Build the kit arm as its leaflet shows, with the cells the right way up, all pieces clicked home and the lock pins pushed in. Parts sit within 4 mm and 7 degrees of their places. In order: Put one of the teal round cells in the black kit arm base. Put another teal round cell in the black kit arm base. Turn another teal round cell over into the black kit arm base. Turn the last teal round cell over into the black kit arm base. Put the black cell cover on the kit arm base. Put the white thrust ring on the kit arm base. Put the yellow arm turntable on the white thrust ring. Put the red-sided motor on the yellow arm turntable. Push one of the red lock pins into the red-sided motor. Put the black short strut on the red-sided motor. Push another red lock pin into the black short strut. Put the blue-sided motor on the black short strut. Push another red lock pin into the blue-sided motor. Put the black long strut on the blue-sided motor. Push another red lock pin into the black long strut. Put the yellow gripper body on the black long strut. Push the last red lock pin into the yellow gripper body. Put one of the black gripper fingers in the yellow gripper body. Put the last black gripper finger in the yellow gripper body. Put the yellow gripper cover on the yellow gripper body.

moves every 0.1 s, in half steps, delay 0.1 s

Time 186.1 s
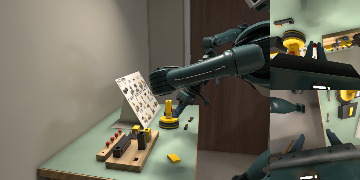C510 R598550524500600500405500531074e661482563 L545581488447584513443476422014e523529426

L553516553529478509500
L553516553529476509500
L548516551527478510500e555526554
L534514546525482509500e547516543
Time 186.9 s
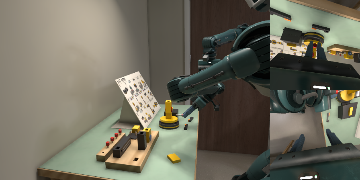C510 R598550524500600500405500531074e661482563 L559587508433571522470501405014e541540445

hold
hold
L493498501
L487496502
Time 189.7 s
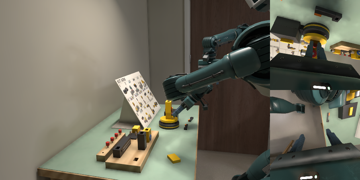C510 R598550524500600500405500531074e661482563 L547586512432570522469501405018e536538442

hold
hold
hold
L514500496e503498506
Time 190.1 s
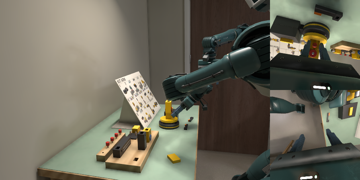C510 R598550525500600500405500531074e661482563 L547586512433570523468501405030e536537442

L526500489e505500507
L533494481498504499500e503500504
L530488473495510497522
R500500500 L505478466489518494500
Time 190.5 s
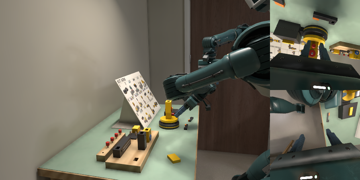C510 R598550525500600500405500531074e661482563 L551586510433570524467500406030e537537442

L481468460483526493500
L466464457481532492500
L465466456482532491500
L463468455482532491500e448452427
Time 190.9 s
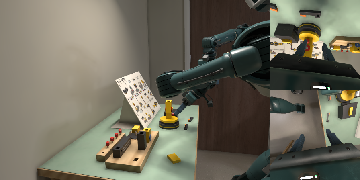C510 R598550525500600500405500531074e661482563 L549579501441576528450493414052e528532433

L462472452482532491500
L462476452482532491500
L460480451481532492500
L461484450483532493500
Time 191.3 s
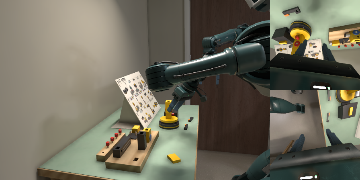C510 R598550525500600500405500531074e661482563 L541573491454584530430487430052e518523416

L459488449484532491500
L459492446482532491500
L459494446481532492500e495472420
L458498443481534492500e501472423
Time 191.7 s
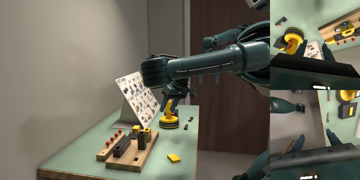C510 R598550525500600500405500531074e661482563 L532570480467590529414484451052e515516397

L456502442481534492500
L456502442482532491500
L458502443482532491500
L456502442481532492500
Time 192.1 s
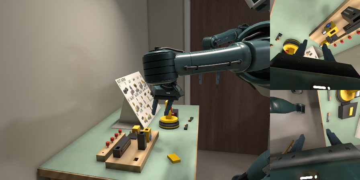C510 R598550525500600500405500531074e661482563 L523570467480595524404485476052e516512381

L456502442481534492500
L456500442481534492500
L455500440481532492500
L455502440481532492500
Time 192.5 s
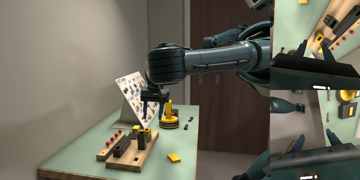C510 R598550525500600500405500531074e661482563 L514570454490599514401490503052e518510371

L458504443481532492500
L464510453486528492500e504494488
L473518465489520494500e502498496
L485524481494510499500e500502500
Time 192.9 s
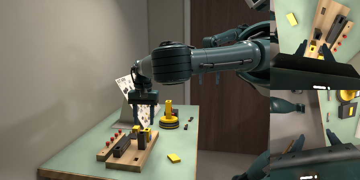C510 R598550525500600500405500531074e661482563 L505571442499600503404498526052e520509367

L497526494
L500514500
L500506500500500500500
hold
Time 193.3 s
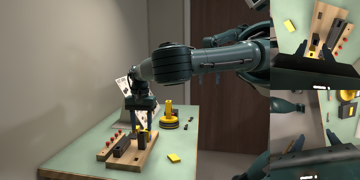C510 R598550525500600500405500531074e661482563 L503576440500600501405499531052e520510367

hold
L502512501
L501524503500498500500
L500532500
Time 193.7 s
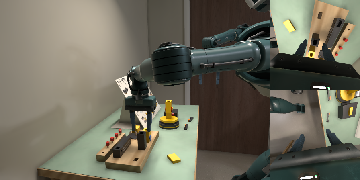C510 R598550525500600500405500531074e661482563 L503577440500600501405499531052e520510367

L500532500
L500526500
L500518500
hold
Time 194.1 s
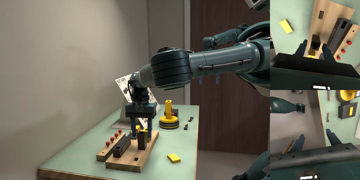C510 R598550525500600500405500531074e661482563 L503584440500600501405500530052e520513368

hold
L500500500500500500460
L500500500500500500460
L500500500500500500460
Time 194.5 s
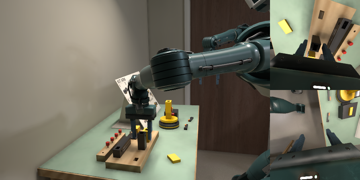C510 R598550525500600500405500531074e661482563 L503585440500600501405499530047e520513368

L500500500500500500463
hold
hold
hold
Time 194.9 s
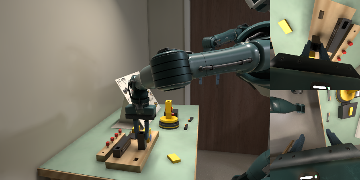C510 R598550525500600500405500531074e661482563 L503585440500600501405499530028e520513368

hold
L500490500
L500480500
L500464500
L502454501
L511452506
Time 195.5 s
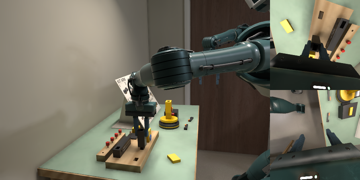C510 R598550525500600500405500531074e661482563 L503580440500600501405499530028e520512367

L526454514
L550462529
L571466545e486486534
L577468555e483486548
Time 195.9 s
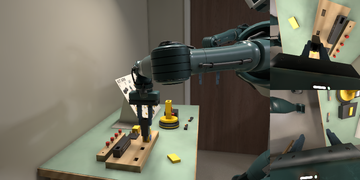C510 R598550525500600500405500531074e661482563 L509571443499600501405499530028e519509369

L570470560e483488561
L561470569e484484573
L551468578
L541466584
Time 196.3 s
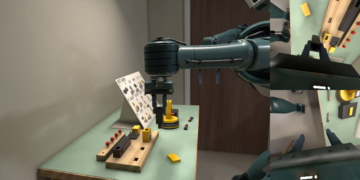C510 R598550524500600500405500531074e661482563 L524564457499600501405499530028e516506382

L534464589
L529466593
L526466596
L525464597e518480598
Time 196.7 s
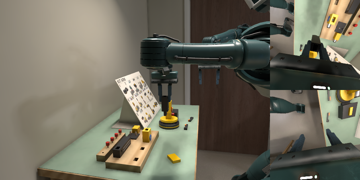C510 R598550525500600500405500531074e661482563 L532556476500600500405500530028e515503402

L525464597e524478595
L525466597e532476592
L523468596
L521472588502502501500
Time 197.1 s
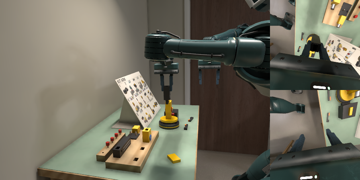C510 R598550524500600500405500531074e661482563 L538549497500600500405500530028e520498424

L520482577
L512504550
L504522522
L499522506
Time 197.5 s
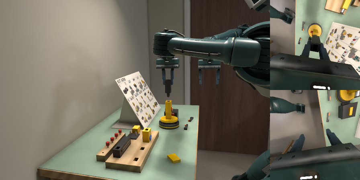C510 R598550525500600500405500531074e661482563 L542545513500600500405500531028e528497439

hold
hold
hold
L501506498
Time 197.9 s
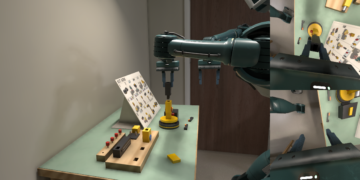C510 R598550525500600500405500531074e661482563 L542548514500600501405500531028e528498440

L503514499
L502518501
L500516500
L500512500
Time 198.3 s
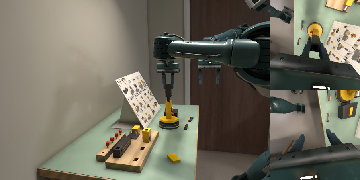C510 R598550525500600500405500531074e661482563 L542551514500600501405500531028e528500440

L500508500
hold
L500502500
hold
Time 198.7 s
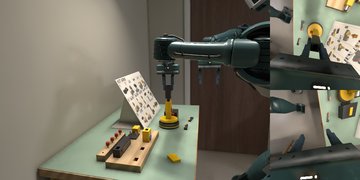C510 R598550525500600500405500531074e661482563 L542553514500600501405500531028e527501440

hold
L500508500
L500514500
L500520500
L501522498
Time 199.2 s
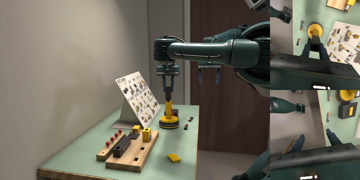C510 R598550525500600500405500531074e661482563 L542555514500600501405500531028e527502440

L501522498
L500520500e500500500
L500524500e501504503
L500524500
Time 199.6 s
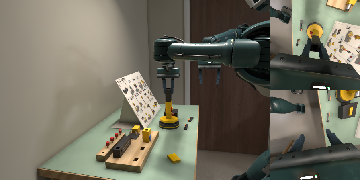C510 R598550524500600500405500531074e661482563 L542557514500600501405499531028e527502440

hold
hold
L501518498
L501510498
L500504500
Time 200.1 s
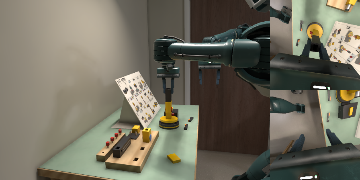C510 R598550524500600500405500531074e661482563 L542557514499600501405499531028e527502440

L500496500
hold
hold
L500500500
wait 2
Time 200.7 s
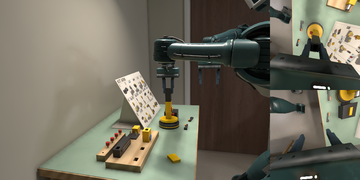C510 R598550525500600500405500531074e661482563 L542557514500600501405500531028e527502440

hold
L500500500500500500518
hold
hold
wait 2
